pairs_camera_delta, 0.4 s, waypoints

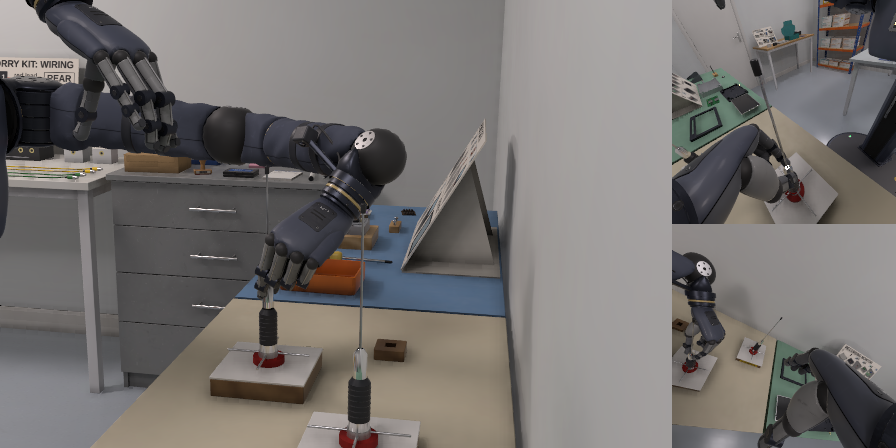R -223 -96 837, -1 97 23, 89 11 -43, 96, tips 15 -12 123, 21 106 124, 4 106 125, -13 107 122, -28 104 102. L -87 83 1034, -39 82 42, 51 -18 84, 2, tips 16 -34 124, 16 -58 125, 7 -45 63, -10 -42 56, -22 -41 51. Camera 450, 1 -97 -23

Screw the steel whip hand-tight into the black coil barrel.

R: position x=+0 y=+0 z=+0 | L: position x=+1 y=+0 z=+0 rotation rx=+0.6 ry=-5.6 rz=-1.6 grip=-2 thumb thumb_x=+0 thumb_y=-3 thumb_z=-1 index index_x=+1 index_y=+3 index_z=-1 middle middle_x=+0 middle_y=+0 middle_z=+0 ring ring_x=+0 ring_y=+0 ring_z=+0 little little_x=+0 little_y=+0 little_z=+0
